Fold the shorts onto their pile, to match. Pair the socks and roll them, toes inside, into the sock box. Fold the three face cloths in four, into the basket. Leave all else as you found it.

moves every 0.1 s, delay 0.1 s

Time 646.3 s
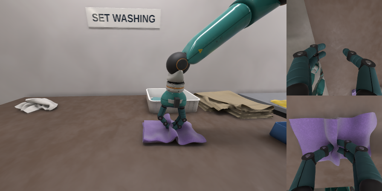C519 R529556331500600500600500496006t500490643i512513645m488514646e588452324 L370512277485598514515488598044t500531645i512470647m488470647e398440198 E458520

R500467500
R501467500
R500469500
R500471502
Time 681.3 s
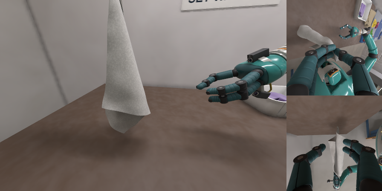C524 R546522311412547507491500400044t500469646i512530647m488530647e622467241 L485465316561579493578438490000t500507644i512496645m488492646e392431274 E510525

hold
hold
hold
E498488
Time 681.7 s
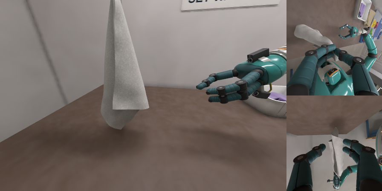C524 R546522311412547507491500400044t500469646i512530647m488530647e622467241 L485465316561579493578438490000t500507644i512496645m488492646e392431274 E510525

E496463
E493437
E492424
E494435
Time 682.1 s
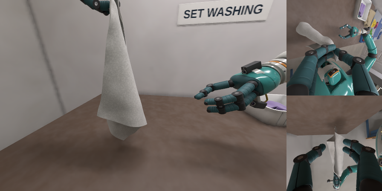C515 R544526311412547506494500400044t500469646i512530647m488530647e622471243 L483469315561579494578438492000t500507644i512496645m488492646e391435271 E509515

hold
hold
hold
hold
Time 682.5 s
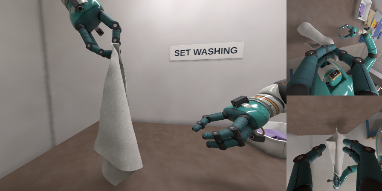C505 R543530312412547504495500400044t500469646i512530647m488530647e621475245 L482474315562579495578438493000t500507644i512496645m488492646e390440269 E508505

hold
hold
hold
hold
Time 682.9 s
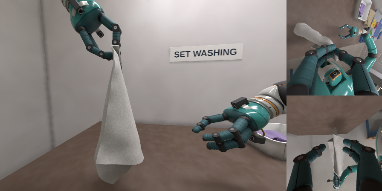C505 R543530312412547504495500400044t500469646i512530647m488530647e621475245 L482474315562579495578438493000t500507644i512496645m488492646e390440269 E508505

hold
hold
hold
hold
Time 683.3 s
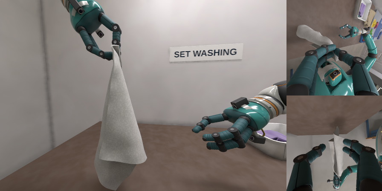C505 R543530312412547504495500400044t500469646i512530647m488530647e621475245 L482474315562579495578438493000t500507644i512496645m488492646e390440269 E508505

hold
hold
hold
hold
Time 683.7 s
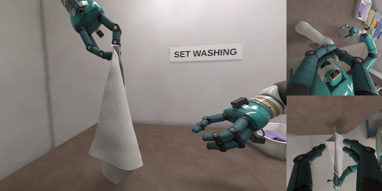C505 R543530312412547504495500400044t500469646i512530647m488530647e621475245 L482474315562579495578438493000t500507644i512496645m488492646e390440269 E508505

hold
hold
hold
hold
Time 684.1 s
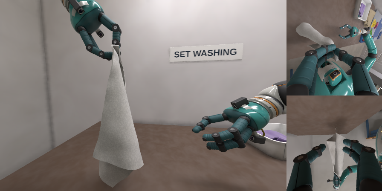C505 R543530312412547504495500400044t500469646i512530647m488530647e621475245 L482474315562579495578438493000t500507644i512496645m488492646e390440269 E508505

hold
hold
hold
hold
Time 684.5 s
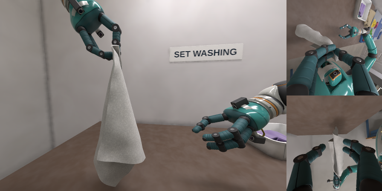C505 R543530312412547504495500400044t500469646i512530647m488530647e621475245 L482474315562579495578438493000t500507644i512496645m488492646e390440269 E508505

hold
hold
hold
hold
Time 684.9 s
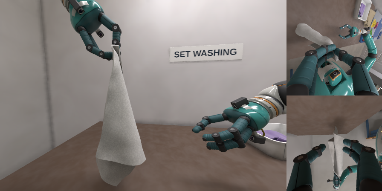C505 R543530312412547504495500400044t500469646i512530647m488530647e621475245 L482474315562579495578438493000t500507644i512496645m488492646e390440269 E508505

hold
hold
hold
hold
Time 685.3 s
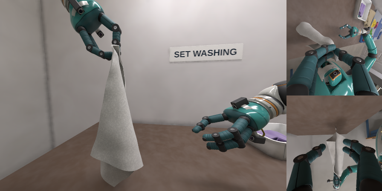C505 R543530312412547504495500400044t500469646i512530647m488530647e621475245 L482474315562579495578438493000t500507644i512496645m488492646e390440269 E508505

hold
hold
hold
hold
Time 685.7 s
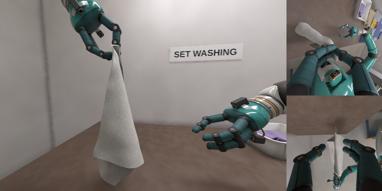C505 R543530312412547504495500400044t500469646i512530647m488530647e621475245 L482474315562579495578438493000t500507644i512496645m488492646e390440269 E508505

hold
hold
hold
hold
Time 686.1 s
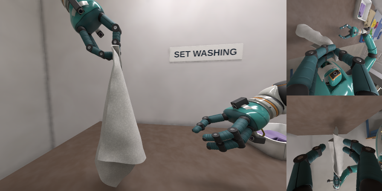C505 R543530312412547504495500400044t500469646i512530647m488530647e621475245 L482474315562579495578438493000t500507644i512496645m488492646e390440269 E508505

hold
hold
hold
hold
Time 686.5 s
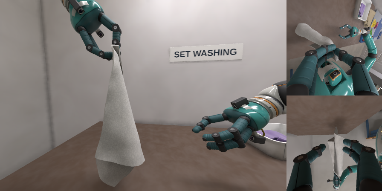C505 R543530312412547504495500400044t500469646i512530647m488530647e621475245 L482474315562579495578438493000t500507644i512496645m488492646e390440269 E508505

hold
hold
hold
hold
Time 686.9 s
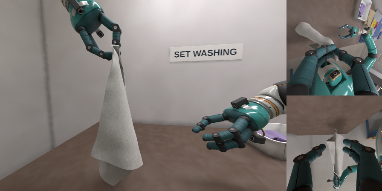C505 R543530312412547504495500400044t500469646i512530647m488530647e621475245 L482474315562579495578438493000t500507644i512496645m488492646e390440269 E508505

hold
hold
hold
hold
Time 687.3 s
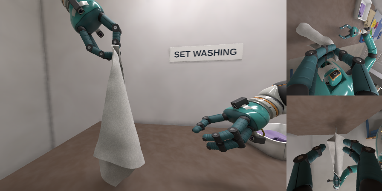C505 R543530312412547504495500400044t500469646i512530647m488530647e621475245 L482474315562579495578438493000t500507644i512496645m488492646e390440269 E508505

hold
hold
hold
hold
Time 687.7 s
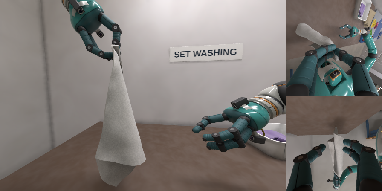C505 R543530312412547504495500400044t500469646i512530647m488530647e621475245 L482474315562579495578438493000t500507644i512496645m488492646e390440269 E508505

hold
hold
hold
hold
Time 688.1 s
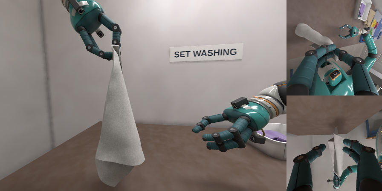C505 R543530312412547504495500400044t500469646i512530647m488530647e621475245 L482474315562579495578438493000t500507644i512496645m488492646e390440269 E508505

hold
hold
hold
hold
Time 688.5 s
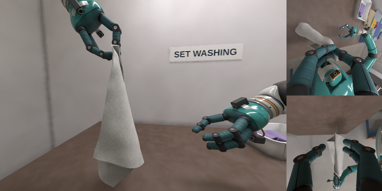C505 R543530312412547504495500400044t500469646i512530647m488530647e621475245 L482474315562579495578438493000t500507644i512496645m488492646e390440269 E508505

hold
hold
hold
hold
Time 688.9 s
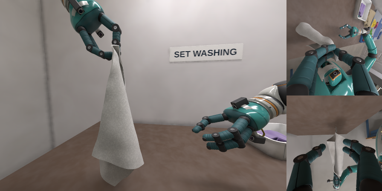C505 R543530312412547504495500400044t500469646i512530647m488530647e621475245 L482474315562579495578438493000t500507644i512496645m488492646e390440269 E508505

hold
hold
hold
hold
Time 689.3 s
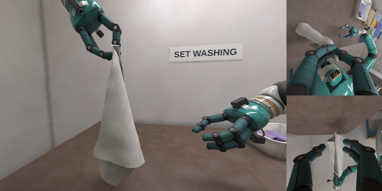C505 R543530312412547504495500400044t500469646i512530647m488530647e621475245 L482474315562579495578438493000t500507644i512496645m488492646e390440269 E508505

hold
hold
hold
hold
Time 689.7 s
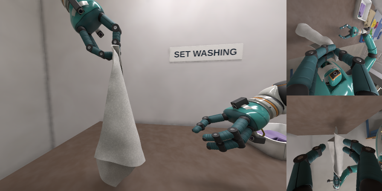C505 R543530312412547504495500400044t500469646i512530647m488530647e621475245 L482474315562579495578438493000t500507644i512496645m488492646e390440269 E508505

hold
hold
hold
hold
R499500500500501500500 L500500500498495500500
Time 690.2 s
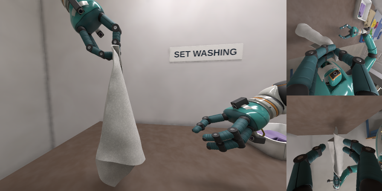C505 R543530312412547504495500400044t500469646i512530647m488530647e621475245 L482474315562579495578438493000t500507644i512496645m488492646e390440269 E508505

R498500499500503501500e501496498 L500500500497489500500
R497500498501503501500e502497497 L500500499497487501500
R497500499501503500500 L500500499497487501500
R497502499500503500500 L501500500497488500500
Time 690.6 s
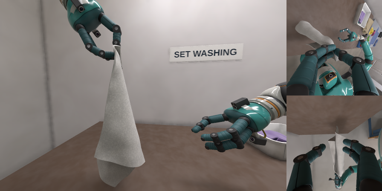C505 R542530312412546508491501400044t500469646i512530647m488530647e622474244 L482474315561579502579439510000t500507644i512496645m488492646e389438267 E508505

R497501499500503501500 L500499501497488500500
R496500499500503501500 L500500500497487500500
R497500499500503500500 L501500500497487500500
R497500499500503500500 L501500500497488501500
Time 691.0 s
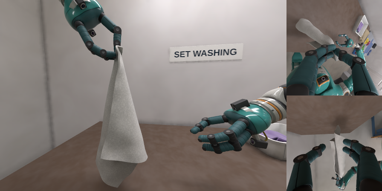C505 R540530312412546512487500401044t500469646i512530647m488530647e623474243 L482474315560579510575440527000t500507644i512496645m488492646e387437264 E508505

R497500499500503501500 L501500501497488501500
R497500499500503501500 L501500500497487500500
R497500499 L501499500497487500500
R497500499500502500500 L500499500497487500500e502491495
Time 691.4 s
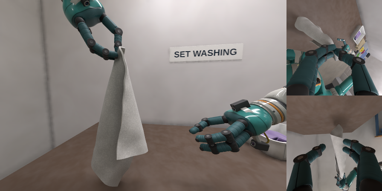C505 R539530311412545515483500401044t500469646i512530647m488530647e624474242 L482474315557580517569442544000t500507644i512496645m488492646e388435263 E508505

R496501499501503501500 L501500501497488500500
R497501499501503501500 L501500501497488500500
R497500499500503501500 L501500501497488501500
R497500499500503501500 L501499501497487501500
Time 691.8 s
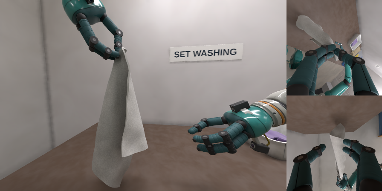C505 R537530311412544519479501402044t500469646i512530647m488530647e624475241 L483474316553581524559444558000t500507644i512496645m488492646e389431262 E508505

R497501499500503500500 L501500501497487501500
R497500499500503500500 L501500500497487500500
R497500499500503501500 L501500500497488500500
R497501499500503501500 L501500501497488500500
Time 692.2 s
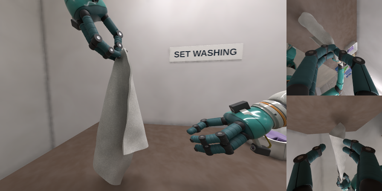C505 R536531311413543523474501403044t500469646i512530647m488530647e625475240 L483474316548583529547448571000t500507644i512496645m488492646e391429261 E508505

R496501498500503500500 L502499501497487501500
R497500499500503500500 L501500501497487501500
R497500499500503501500 L501500500497488500500
R497500499500503501500 L501500500498488499500e506490497
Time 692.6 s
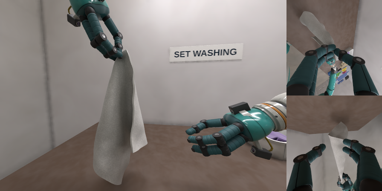C505 R535531310414542527470500405044t500469646i512530647m488530647e625475239 L483474317541585534533452581000t500507644i512496645m488492646e393426261 E508505

R497500499501503500500 L501500501498487498500
R497500499501503500500 L501499500498487498500
R497501499500503501500 L501500500498487498500
R497501499500503501500 L501500501499487498500
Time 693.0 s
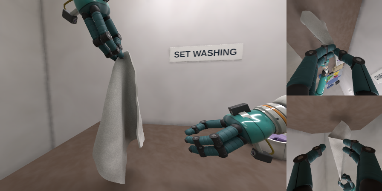C505 R533531310415542531466501406044t500469646i512530647m488530647e626476238 L484474317537585539515453587000t500507644i512496645m488492646e396422260 E508505

R497500499500503501500 L501500501499487498500
R497500499500503501500 L501500500499488498500
R496500499500503500500 L501500500498488498500
R496500499500503500500 L501500501498487498500
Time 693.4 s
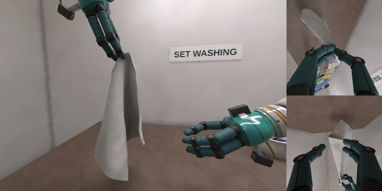C505 R532531310416541535462500408044t500469646i512530647m488530647e626476238 L484474317532584544497455589000t500507644i512496645m488492646e398420260 E508505

R497500499500503501500 L501500501499487498500
R497501499500503501500 L501500500499487498500
R497501499 L501499501498487498500
R497500499501502500500 L501500501498487498500
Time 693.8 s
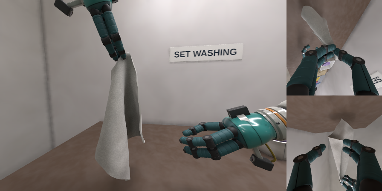C505 R530531309417540538458500409044t500469646i512530647m488530647e626477238 L484474318525584547478458588000t500507644i512496645m488492646e401417260 E508505

R497500499500503500500 L501500501499487498500e511491498
R497500499500503501500 L501500500499488498500
R496500499500503501500 L502499500499488498500
R496502498500503501500 L501501501498487498500
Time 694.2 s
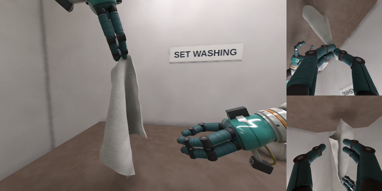C505 R529532309418539542454500411044t500469646i512530647m488530647e626478237 L485474318519585550460460583000t500507644i512496645m488492646e406415259 E508505

R497500499501503500500 L501499501498487498500
R497500499500503500500 L500499501498487498500
R497500499500503501500 L501500501499487498500
R496500499500503501500 L501500500499487498500
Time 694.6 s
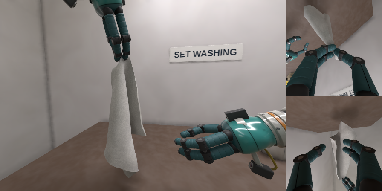C505 R528532309420538546450500413044t500469646i512530647m488530647e627479237 L485474319512586550444464574000t500507644i512496645m488492646e410412260 E508505

R497501499500503501500 L501500500499487498500
R497501499500503500500 L500500500498487498500e513493498
R497501499500503500500 L500500500498488498500
R498499499 L501499500499493499500
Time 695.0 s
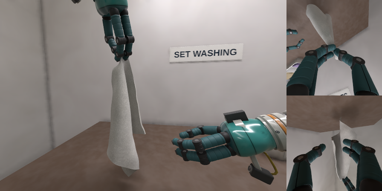C505 R526532308422538550446500416044t500469646i512530647m488530647e626480237 L485474319505587550429468563000t500507643i512496645m488492646e415409259 E508505

hold
R500500500
hold
hold
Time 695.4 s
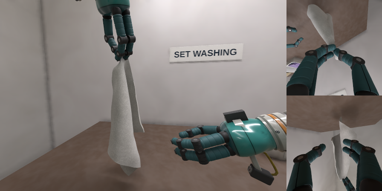C505 R526532308422538550446500416044t500469646i512530647m488530647e627480237 L485474319504587550428468562000t500507643i512496645m488492646e416409259 E508505

hold
hold
hold
hold
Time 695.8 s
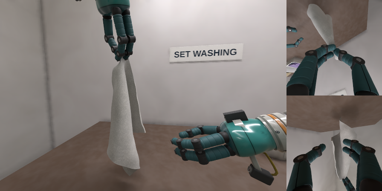C505 R526532308422538550446500416044t500469646i512530647m488530647e626480237 L485474319504587550428468562000t500507643i512496645m488492646e416409259 E508505

hold
hold
hold
hold
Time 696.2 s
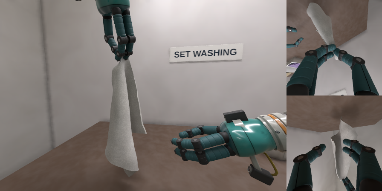C505 R526532308422538550446500416044t500469646i512530647m488530647e626480237 L485474319504587550428468562000t500507643i512496645m488492646e416409259 E508505

hold
R493499505501501501500t500501500i500499500
R486499509501502501500i500498499m500498499
R484499511500503501500m500499500
R484498512500503501500t500502500m500498500
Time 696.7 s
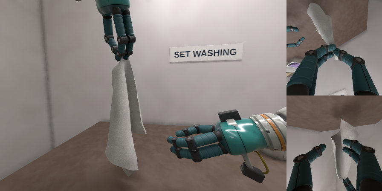C505 R522532311423537552445500417043t500469646i512529647m488529647e624482241 L485474319504587550428468562000t500507643i512496645m488492646e416409259 E508505

R484498511501503500500t500501500m500499500
R485498511501503500500t500501500 L500500500
R485499511501503501500t500501500i500499501
R484499511500503501500i500501501
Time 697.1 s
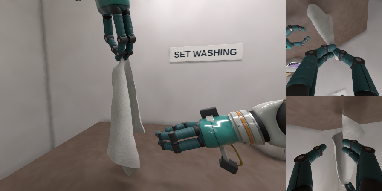C505 R516531316425536555441500419040t500470646i512528646m488528647e619484248 L485474319504587550428468562000t500507643i512496645m488492646e416409259 E508505

R484498511500503501500t500504499i500498500m500497499
R486498510501503501500t500501500i500499500m500499500
R492499506
R497499502
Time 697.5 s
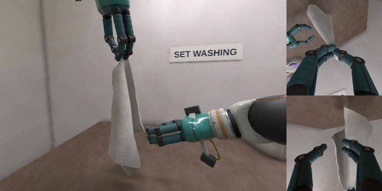C505 R509530320426534558438500422037t500473645i512527647m488527646e615485253 L485474319504587550428468562000t500507643i512496645m488492646e416409259 E508505

hold
hold
hold
hold
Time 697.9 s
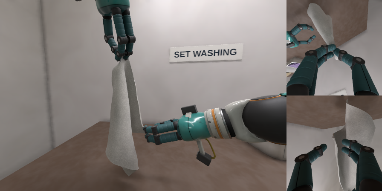C505 R509530321427534559438500422038t500472646i512527647m488527647e614485253 L485474319504587550428468562000t500507643i512496645m488492646e416409259 E508505

hold
hold
hold
hold
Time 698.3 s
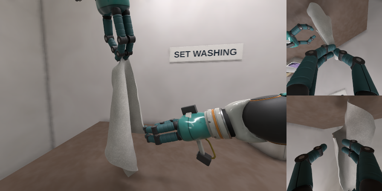C505 R509530321426534559438500422038t500472646i512527647m488527647e614485253 L485474319504587550428468562000t500507643i512496645m488492646e416409259 E508505

R496501503t500501500i500499500m500499500
R492501505
R491501506t500504499i500497499m500497499
R492500507t500502500i500497500m500497500
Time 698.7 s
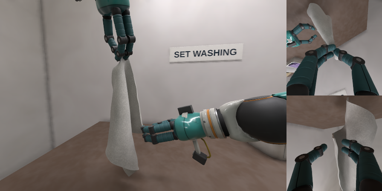C505 R507530322427534559438500422036t500473646i512526647m488526646e612486255 L485474319504587550428468562000t500507643i512496645m488492646e416409259 E508505

R491500507t500505498i500496499m500496499
R491501506t500501500i500498500m500498500
R491501506t500504499i500497499m500498499
R492500506t500498501i500501501m500501501
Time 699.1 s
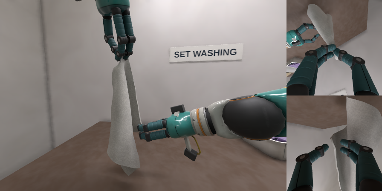C505 R503531325426534559438500422029t500477645i512523646m488523646e609486258 L485474319504587550428468562000t500507643i512496645m488492646e416409259 E508505

R495500504t500503500i500497500m500497500
Rt500499501i500500501m500500501
hold
Rt500499500
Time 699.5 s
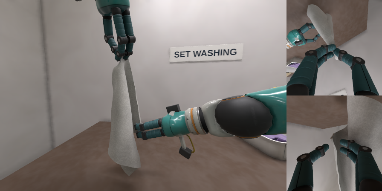C505 R501531326427534559438500422028t500477645i512522647m488522647e607486259 L485474319504587550428468562000t500507643i512496645m488492646e416409259 E508505

Rt500504499i500497499m500497499
Rt500503500i500496500m500497500
Rt500503499i500497499m500497499
Rt500507498i500494499m500494499
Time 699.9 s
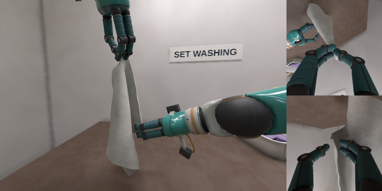C505 R501531326427534559438500422023t500480645i512520646m488520646e607486259 L485474319504587550428468562000t500507643i512496645m488492646e416409259 E508505

Rt500501500i500499500m500499500
Rt500506499i500495499m500495499
Rt500499501i500499500m500500501
Rt500505499i500495499m500496499
Rt500498501i500501501m500501501
Rt500504499i500497499m500497499
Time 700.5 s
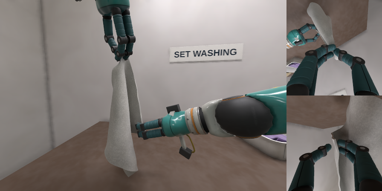C505 R501531326427534559438500422012t500485644i512515646m488515646e607486259 L485474319504587550428468562000t500507643i512496645m488492646e416409259 E508505

Rt500498501i500501501m500500501
Rt500502500i500498500m500498500
Rt500500501i500499501m500499501
Rt500502499i500498499m500498499
